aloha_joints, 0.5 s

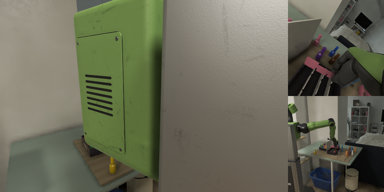R joints -56 116 101 -24 128, 476 -480 927, 6 -5 -100, 95 -29 8, 0, tips 15 38 124, 24 52 125, 6 54 125, -10 42 58. Torso joints 756. Base. Camera -127 218 1310, 59 -78 -22, -80 -60 0
[-0.983, 2.024, 1.756, -0.425, 2.241, 0.00, 0.015, 0.038, 0.124, 0.024, 0.052, 0.125, 0.006, 0.054, 0.125, -0.010, 0.042, 0.058, 0.756, 0.000, 0.000, 0.000]

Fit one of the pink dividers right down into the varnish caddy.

[-0.980, 2.019, 1.757, -0.424, 2.236, 0.00, 0.016, 0.042, 0.123, 0.022, 0.049, 0.124, 0.006, 0.052, 0.124, -0.010, 0.042, 0.058, 0.730, 0.000, 0.000, 0.000]
